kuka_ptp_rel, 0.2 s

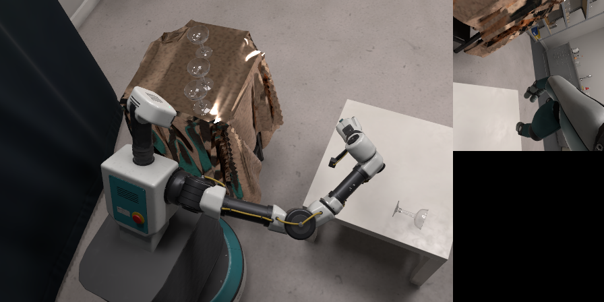R joints 46 74 66 -74 69 92, 597 -543 705, 40 -18 -90, 59 80 10, 49, tips 15 15 124, 24 78 126, 6 79 126, -10 40 66, -22 39 59. Torso joints 30. Camera -234 -697 2112, 38 34 -86, 43 -89 -16

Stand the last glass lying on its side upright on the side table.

PTP_REL {A1 -1.83, A2 0.68, A3 -3.46, A4 -6.09, A5 -3.84, A6 5.73}
GRIP(48.2)
